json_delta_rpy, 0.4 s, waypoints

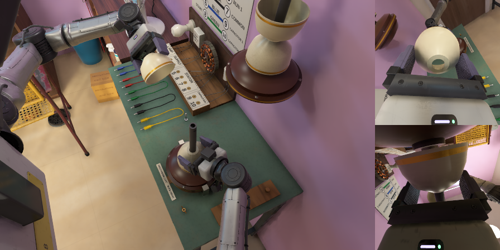R 481 101 145, -33 89 -30, -94 -34 1, 89. L 460 342 334, 0 -97 -26, -68 19 -70, 90. Base. Camera 309 -250 866, 23 52 -83, 90 -43 -2

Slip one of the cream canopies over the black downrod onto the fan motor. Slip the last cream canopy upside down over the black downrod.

{"right": {"position": {"x": 1.0, "y": -3.5, "z": 3.4}, "rotation": {"roll": 0.1, "pitch": -0.2, "yaw": 0.0}, "grip": 1.00}, "left": {"position": {"x": 2.6, "y": -4.8, "z": 3.7}, "rotation": {"roll": -1.5, "pitch": -0.4, "yaw": -0.2}, "grip": 0.85}, "base": {"forward": 0.1, "left": 0.0, "turn_left": 0.0}}
